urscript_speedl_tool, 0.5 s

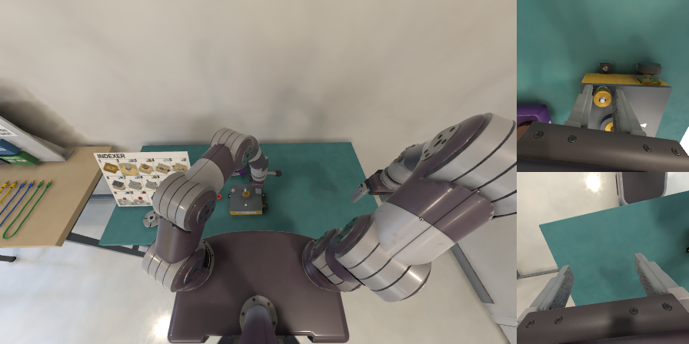R 391 563 255, 0 100 0, -100 0 0, 94. L 3 785 410, 1 100 0, -12 0 -99, 33. Base. Head 0 57. Camera 868, 0 84 54, 100 0 0

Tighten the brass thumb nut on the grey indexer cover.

speedl(in_tool([0.000, 0.000, 0.000, 0.00, 0.00, 0.00]), a=5) # right
rq_move(0) # right
speedl(in_tool([-0.001, 0.000, 0.000, 0.00, 0.01, -1.37]), a=5) # left
rq_move(193) # left
set_base([0.000, 0.000, 0.000])
set_head([0.00, 0.00])
